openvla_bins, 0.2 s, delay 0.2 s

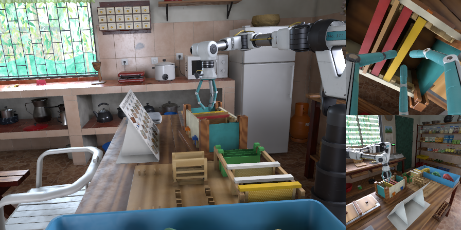R 181 -38 1319, 4 97 23, -18 -22 96, 28, tips 0 -21 199, 17 11 200, -17 11 200. Base. Camera 496, -4 -96 -26

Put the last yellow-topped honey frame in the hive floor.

129 119 111 128 128 128 56 128 128 128 128 128 128 128 128 128 128 128 128
